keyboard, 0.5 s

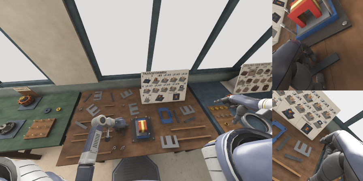R 454 421 224, 0 100 0, -19 0 98, 72, tips 15 -12 123, 15 105 124, 6 43 74, -10 40 66, -21 39 60. L -110 742 236, 0 100 0, -95 0 -32, 16, tips 17 -25 107, 17 -69 108, 7 -43 75, -10 -40 66, -21 -39 59. Base. Camera 1540, 0 76 65, 100 0 0

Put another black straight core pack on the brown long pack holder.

R> x1 L> f2 x7 thumb 0 -5 -1 index 0 5 0
